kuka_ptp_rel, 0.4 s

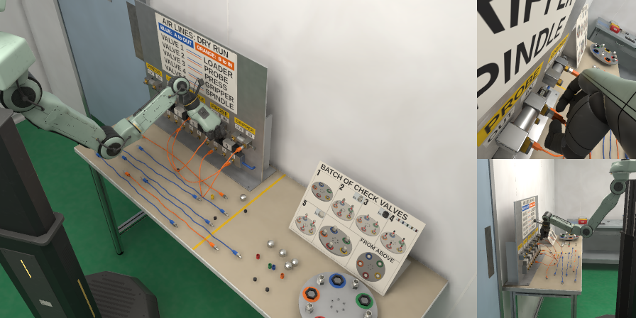R joints 36 27 87 -31 -96 77, 534 -449 189, 22 -4 -97, -46 -89 -7, 7, tips 22 38 129, 24 75 130, 8 51 85, -14 51 74. Torso joints 792. Base. Camera -845 -903 1464, 69 18 -70, 25 -97 0

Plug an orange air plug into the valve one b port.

PTP_REL {A1 -0.80, A2 -3.78, A3 10.88, A4 0.41, A5 -4.48, A6 -6.92}
GRIP(5.5)
SET_middle({middle_x 0.0, middle_y 0.6, middle_z 1.4})
SET_ring({ring_x 0.0, ring_y -1.8, ring_z 2.7})
